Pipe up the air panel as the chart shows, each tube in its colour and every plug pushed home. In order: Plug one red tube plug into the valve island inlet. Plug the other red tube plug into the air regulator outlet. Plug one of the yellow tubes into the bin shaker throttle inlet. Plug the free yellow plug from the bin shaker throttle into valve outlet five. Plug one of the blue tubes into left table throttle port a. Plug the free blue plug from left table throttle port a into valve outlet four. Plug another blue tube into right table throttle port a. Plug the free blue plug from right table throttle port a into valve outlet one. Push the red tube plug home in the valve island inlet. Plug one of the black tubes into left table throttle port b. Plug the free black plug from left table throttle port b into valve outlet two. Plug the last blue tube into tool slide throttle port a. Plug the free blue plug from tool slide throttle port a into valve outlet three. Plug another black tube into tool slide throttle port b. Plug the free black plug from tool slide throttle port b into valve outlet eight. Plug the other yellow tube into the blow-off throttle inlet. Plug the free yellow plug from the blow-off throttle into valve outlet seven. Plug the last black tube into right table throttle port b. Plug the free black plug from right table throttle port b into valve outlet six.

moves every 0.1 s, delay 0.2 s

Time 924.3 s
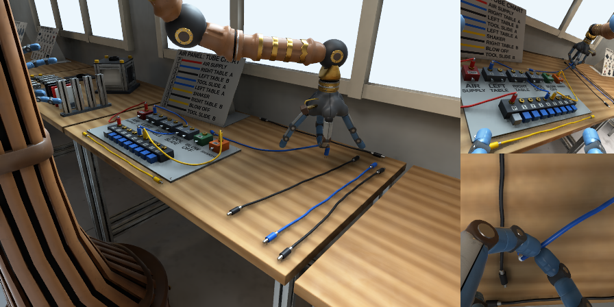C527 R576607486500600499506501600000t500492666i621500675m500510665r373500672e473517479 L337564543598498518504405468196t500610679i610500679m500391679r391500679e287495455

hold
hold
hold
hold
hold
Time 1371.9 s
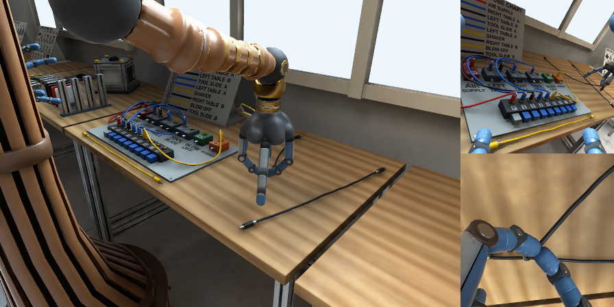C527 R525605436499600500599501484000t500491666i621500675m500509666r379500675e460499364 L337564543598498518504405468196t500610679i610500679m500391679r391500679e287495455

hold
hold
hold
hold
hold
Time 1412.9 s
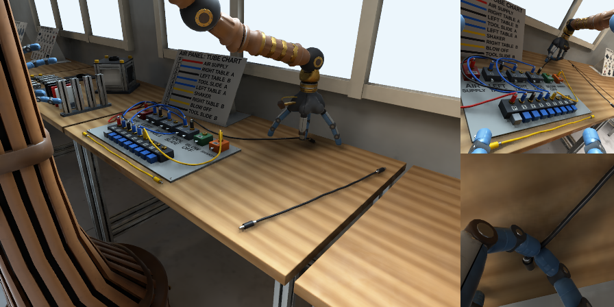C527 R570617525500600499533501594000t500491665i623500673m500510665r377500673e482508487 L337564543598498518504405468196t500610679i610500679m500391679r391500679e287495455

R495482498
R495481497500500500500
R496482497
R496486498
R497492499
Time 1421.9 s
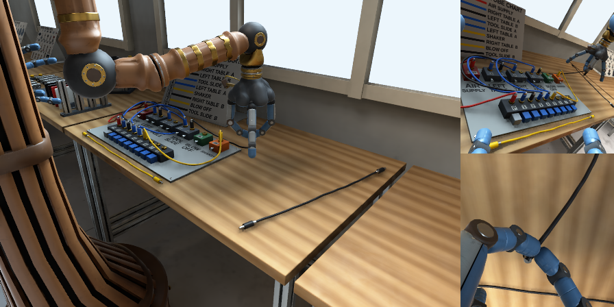C527 R516595476500600500600500494000t500491666i621500674m500509666r379500675e426537426 L337564543598498518504405468196t500610679i610500679m500391679r391500679e287495455

R471499496500515501500
R471498497501516501500
R471498499501516501500
R471498499500516501500
R474499500500515501500
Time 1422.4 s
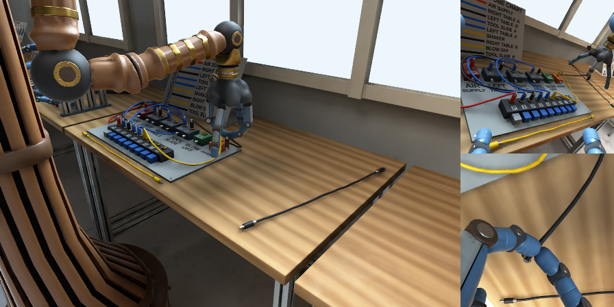C527 R500594474500600500594500465000t500491666i621500674m500509666r379500675e419534411 L337564543598498518504405468196t500610679i610500679m500391679r391500679e287495455

R485499500500509501500
hold
R500500501
hold
hold
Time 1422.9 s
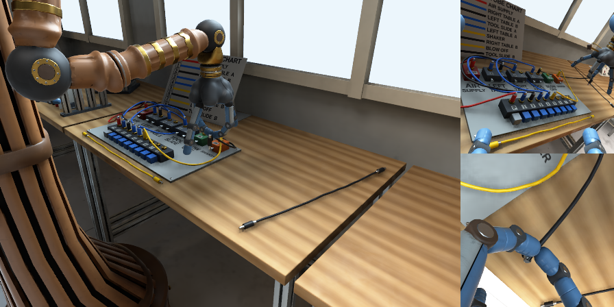C527 R489593474500600501584500446000t500491665i621500674m500509666r379500675e413532405 L337564543598498518504405468196t500610679i610500679m500391679r391500679e287495455

hold
hold
R501501500
hold
R501500501
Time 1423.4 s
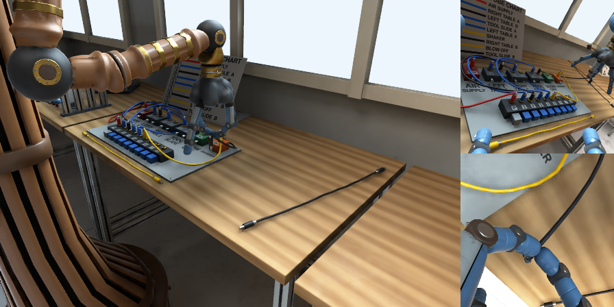C527 R489593474500600501584501446000t500491665i621500674m500509666r379500675e413532405 L337564543598498518504405468196t500610679i610500679m500391679r391500679e287495455

hold
hold
hold
hold
R489498502500507500500
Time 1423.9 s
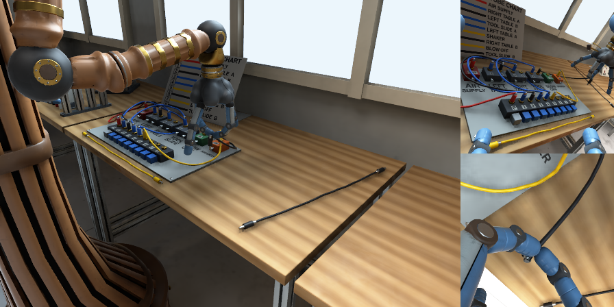C527 R490594474499600501584501447000t500491665i621500674m500509666r379500675e413532406 L337564543598498518504405468196t500610679i610500679m500391679r391500679e287495455

R478497505500514500500
R474497507500516500500
R474498509500516500500e490496492
R474498511500516500500
R475499513500516500500
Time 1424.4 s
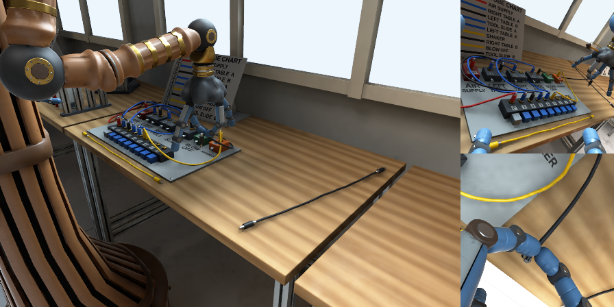C527 R482593476500600501575501433000t500491665i621500674m500509666r379500675e409531403 L337564543598498518504405468196t500610679i610500679m500391679r391500679e287495455

R477499513500516500500
R479500512500516501500
R480500511500515501500
R481499511500514501500
R482499511500512501500
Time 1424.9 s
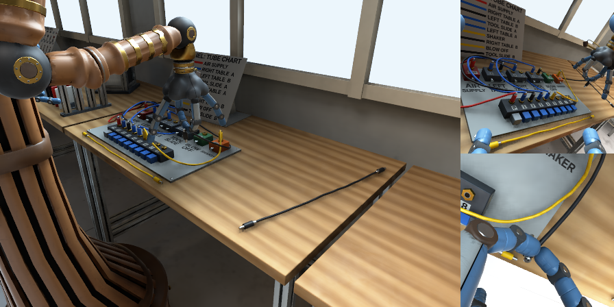C527 R469592483501600501550500414000t500491665i621500674m500509666r379500675e404529402 L337564543598498518504405468196t500610679i610500679m500391679r391500679e287495455

R484500511500510500500
R484501512500509500500
R484501513501509500500e499500501
R485501513500509500500
R485502512500509501500
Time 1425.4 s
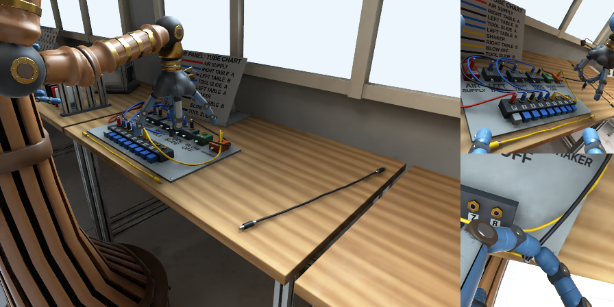C527 R459592489500600500530500405000t500491665i621500674m500509666r379500675e401529404 L337564543598498518504405468196t500610679i610500679m500391679r391500679e287495455

R487502511500509501500
R489502510500509500500
R492502509501509500500
R494503508501508500500
R497503505500507500500
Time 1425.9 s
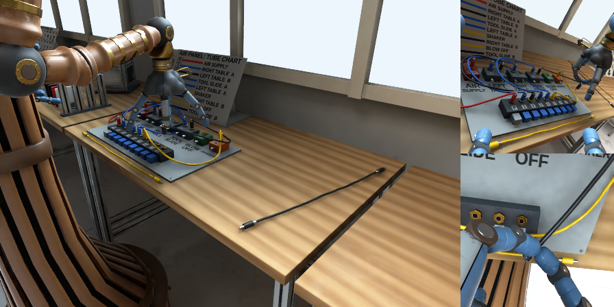C527 R452593496501600500513500401000t500491665i621500674m500509666r379500675e400530406 L337564543598498518504405468196t500610679i610500679m500391679r391500679e287495455

R499504503500505500500
R501506501
R501508500
R501509500
R501510500
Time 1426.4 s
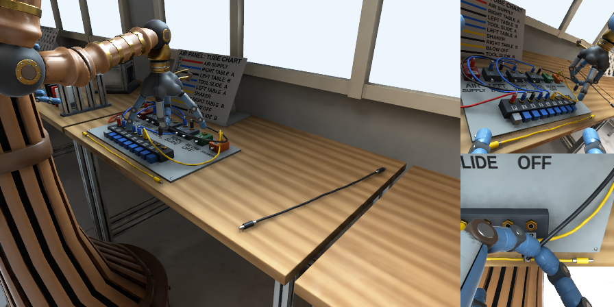C527 R450595498501600501501501400000t500491665i621500674m500509666r379500675e399530408 L337564543598498518504405468196t500610679i610500679m500391679r391500679e287495455

R501509501500501500500
R501506501
hold
R500501500
hold
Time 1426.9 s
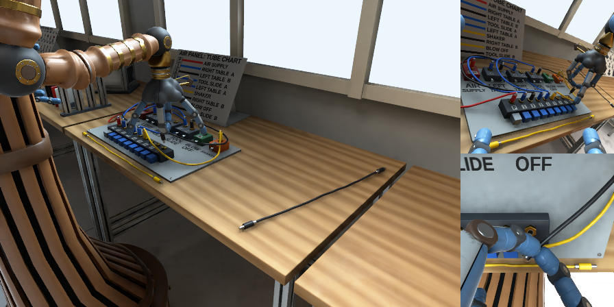C527 R450600498501600501501501400000t500491665i621500674m500509666r379500675e399530408 L337564543598498518504405468196t500610679i610500679m500391679r391500679e287495455

hold
hold
hold
hold
hold
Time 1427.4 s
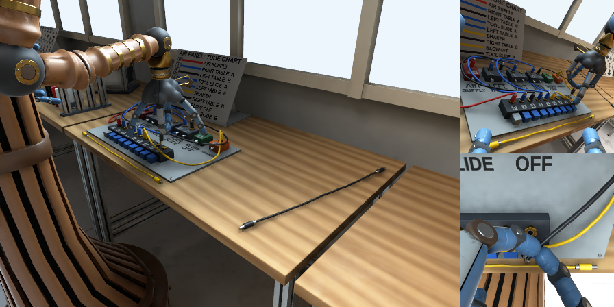C527 R450600498501600501501501400000t500491665i621500674m500509666r379500675e399530408 L337564543598498518504405468196t500610679i610500679m500391679r391500679e287495455

hold
hold
hold
hold
hold
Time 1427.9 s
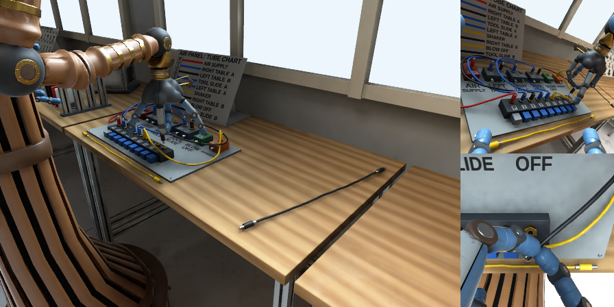C527 R450600498501600501501501400000t500491665i621500674m500509666r379500675e399530408 L337564543598498518504405468196t500610679i610500679m500391679r391500679e287495455

hold
hold
hold
hold
hold
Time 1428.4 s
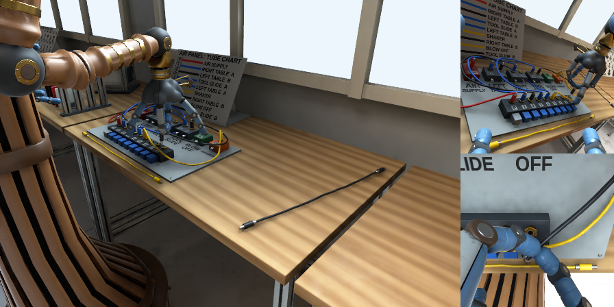C527 R450600498501600501501501400000t500491665i621500674m500509666r379500675e399530408 L337564543598498518504405468196t500610679i610500679m500391679r391500679e287495455

hold
hold
hold
hold
hold
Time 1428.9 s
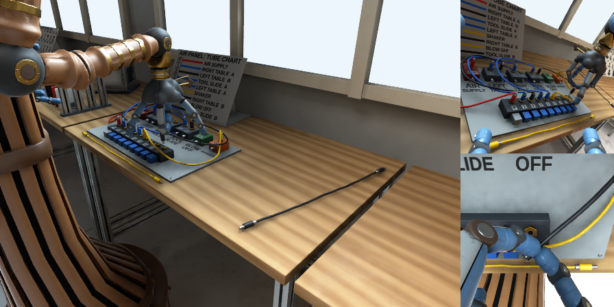C527 R450600498501600501501501400000t500491665i621500674m500509666r379500675e399530408 L337564543598498518504405468196t500610679i610500679m500391679r391500679e287495455

hold
hold
hold
hold
hold
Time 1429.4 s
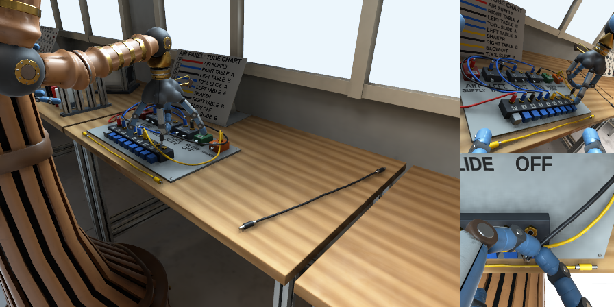C527 R450600498501600501501501400000t500491665i621500674m500509666r379500675e399530408 L337564543598498518504405468196t500610679i610500679m500391679r391500679e287495455

hold
hold
hold
hold
hold
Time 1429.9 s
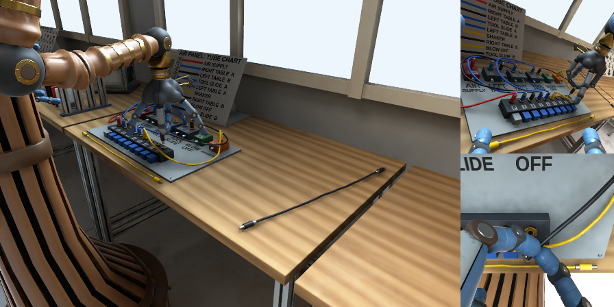C527 R450600498501600501501501400000t500491665i621500674m500509666r379500675e399530408 L337564543598498518504405468196t500610679i610500679m500391679r391500679e287495455

hold
hold
hold
hold
hold
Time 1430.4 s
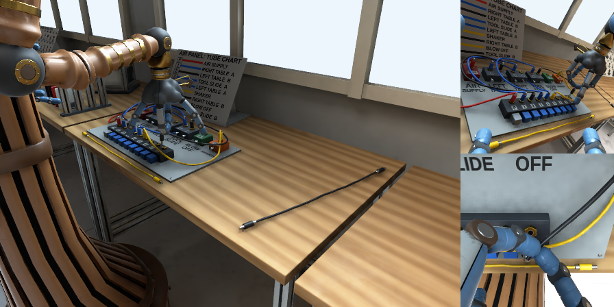C527 R450600498501600501501501400000t500491665i621500674m500509666r379500675e399530408 L337564543598498518504405468196t500610679i610500679m500391679r391500679e287495455

hold
hold
hold
hold
hold
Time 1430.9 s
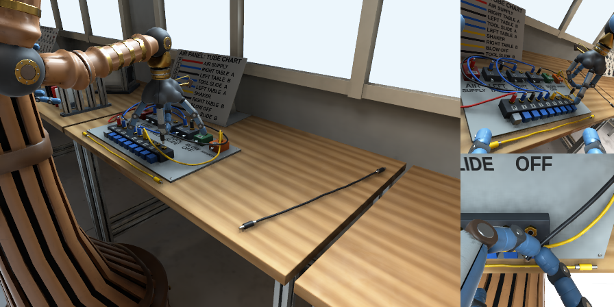C527 R450600498501600501501501400000t500491665i621500674m500509666r379500675e399530408 L337564543598498518504405468196t500610679i610500679m500391679r391500679e287495455

hold
hold
hold
hold
hold
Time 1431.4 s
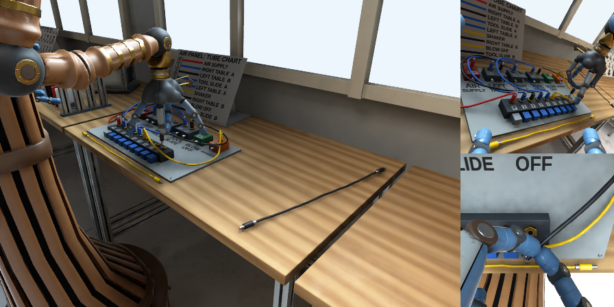C527 R450600498501600501501501400000t500491665i621500674m500509666r379500675e399530408 L337564543598498518504405468196t500610679i610500679m500391679r391500679e287495455

hold
hold
hold
hold
hold
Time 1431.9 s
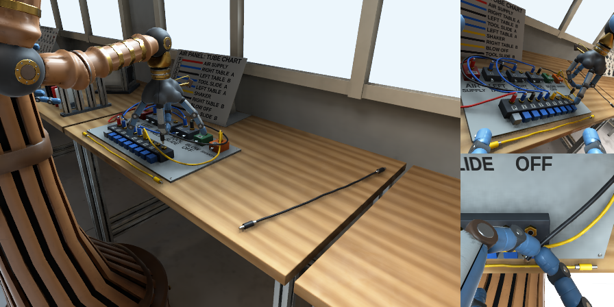C527 R450600498501600501501501400000t500491665i621500674m500509666r379500675e399530408 L337564543598498518504405468196t500610679i610500679m500391679r391500679e287495455

hold
hold
hold
hold
hold
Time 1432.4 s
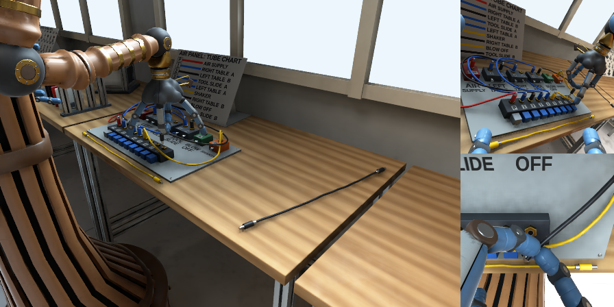C527 R450600498501600501501501400000t500491665i621500674m500509666r379500675e399530408 L337564543598498518504405468196t500610679i610500679m500391679r391500679e287495455

hold
hold
hold
hold
hold
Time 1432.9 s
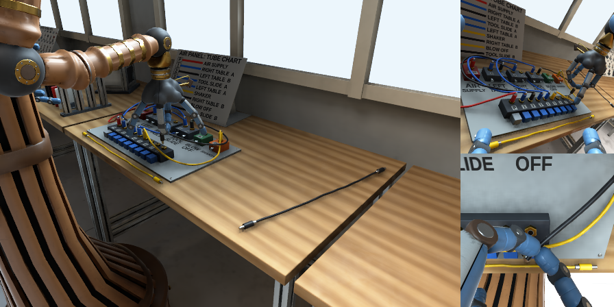C527 R450600498501600501501501400000t500491665i621500674m500509666r379500675e399530408 L337564543598498518504405468196t500610679i610500679m500391679r391500679e287495455

hold
hold
hold
hold
R501501500
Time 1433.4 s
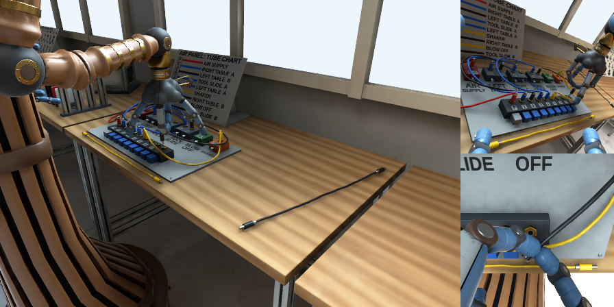C527 R450600498501600501501501400000t500491665i621500674m500509666r379500675e399530408 L337564543598498518504405468196t500610679i610500679m500391679r391500679e287495455

R502501500
R502502500
hold
R501502500
R502503501
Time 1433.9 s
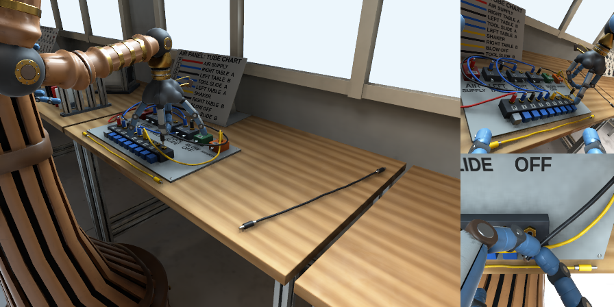C527 R451600498501600501501501400000t500491665i621500674m500509666r379500675e399530408 L337564543598498518504405468196t500610679i610500679m500391679r391500679e287495455

R502503500
hold
hold
hold
hold
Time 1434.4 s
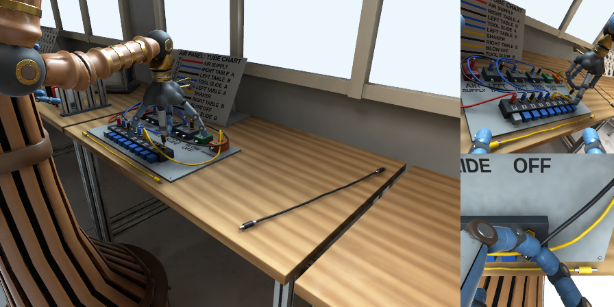C527 R451602498501600501501501400000t500491665i621500674m500509666r379500675e399530408 L337564543598498518504405468196t500610679i610500679m500391679r391500679e287495455

hold
hold
hold
hold
hold
